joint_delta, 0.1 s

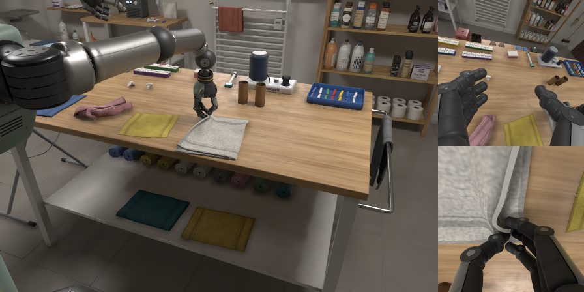R joints 91 16 -119 29 -68 28 8, 738 -296 876, 10 8 -99, -20 98 6, 2, tips 0 -11 145, 23 0 145, 0 9 149, -23 -4 145. L joints 137 25 -124 97 -42 -8 -105, 737 77 1246, 81 -20 -55, -10 -97 20, 76, tips 0 48 145, 23 -46 147, 0 -46 147, -23 -46 147. Torso joints 721. Camera -398 -818 1466, 80 32 -51, 37 -93 -1

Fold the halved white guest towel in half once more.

R489483476457510552486498t500510496i500499500m500488496r500501500 L500500500500500500500499t500500500i500501500m500500500r500500500
